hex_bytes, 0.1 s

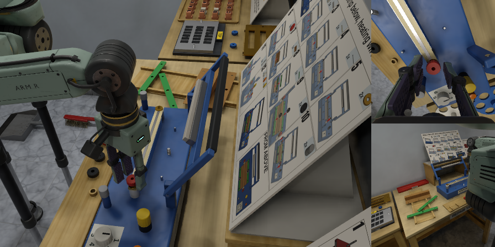R -126 543 494, 0 100 0, 79 0 -61, 36. Base. Camera 660, -2 64 77, 100 4 0

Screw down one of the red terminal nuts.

8008008007FE7FE67EB3D800800800
